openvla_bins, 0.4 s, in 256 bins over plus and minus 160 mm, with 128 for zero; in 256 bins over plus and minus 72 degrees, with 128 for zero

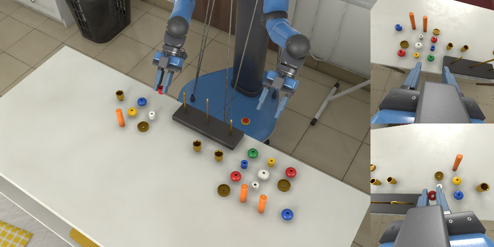R -86 -123 1508, -27 95 16, -90 -31 30, 21. L 273 -43 1388, -37 91 20, -82 -42 38, 54. Camera 1217, -4 -62 -78

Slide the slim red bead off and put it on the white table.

123 151 169 128 134 135 50 128 128 128 128 128 128 147
